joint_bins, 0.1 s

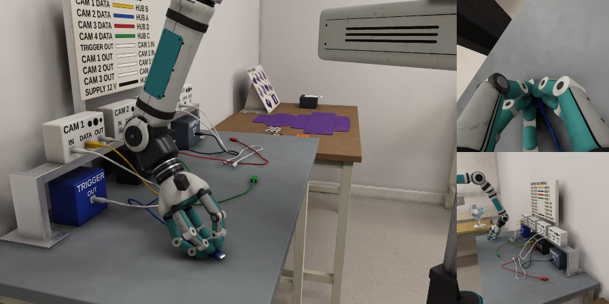R joints -53 80 77 20 62 12, 246 369 22, -60 -28 -75, 68 32 -66, 19, tips 0 -14 144, 10 -3 143, 15 13 144, -15 12 145, -10 -3 143. Torso joints 930. Base. Camera -347 652 401, 84 -45 -29, -47 -88 0

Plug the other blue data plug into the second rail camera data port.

128 126 130 128 128 128 7 128 128 128 128 128 128 128 128 128 128 128 128 128 128 128 128 128 128 128
